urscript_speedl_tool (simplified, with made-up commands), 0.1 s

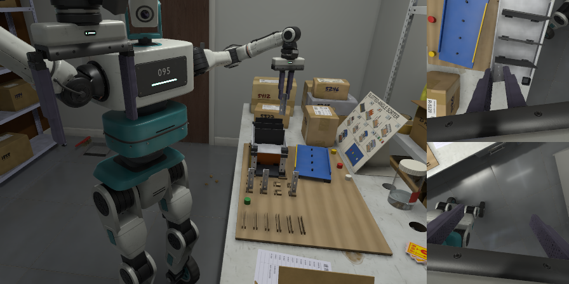R -202 195 478, 0 100 0, -64 0 -77, 128. L 316 378 1249, -1 100 -2, -99 -1 -16, 21. Base. Camera 684, 0 44 90, 100 -1 0

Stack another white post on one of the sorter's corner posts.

right: speedl(in_tool([0.000, 0.000, 0.000, 0.00, 0.00, 0.00]), a=5)
right: rq_move(0)
left: speedl(in_tool([-0.173, -0.043, 0.081, 0.04, 0.00, 0.68]), a=5)
left: rq_move(255)
set_base([0.000, 0.000, 0.00])
